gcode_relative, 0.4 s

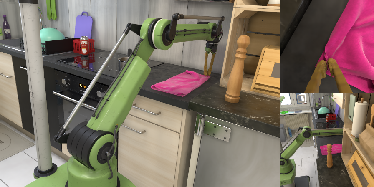R 953 -54 927, 0 0 -100, -71 71 0, 2. Camera -431 -527 1312, 76 54 -36, 59 -81 5

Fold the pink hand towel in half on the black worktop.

G91 G1 X0.1 Y-0.6 Z0.1 A0.0 B0.0 C0.0 S42.1
